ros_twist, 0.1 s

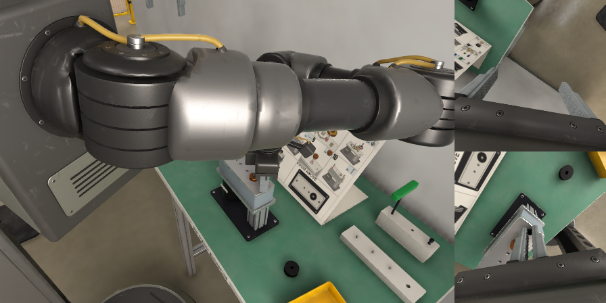R 361 -275 995, 0 -2 -100, -87 -50 1, 9. L 582 189 1256, 0 0 -100, 0 100 0, 110. Base. Camera -92 -473 1554, 61 41 -68, 55 -83 0

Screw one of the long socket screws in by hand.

right_twist: {linear: {x: 0.000, y: 0.000, z: 0.000}, angular: {x: 0.01, y: 0.00, z: -1.48}}
right_gripper: {position: 0.007}
left_twist: {linear: {x: 0.000, y: 0.000, z: 0.000}, angular: {x: 0.00, y: 0.00, z: 0.00}}
left_gripper: {position: 0.110}
cmd_vel: {linear: {x: 0.000, y: 0.000}, angular: {z: 0.00}}
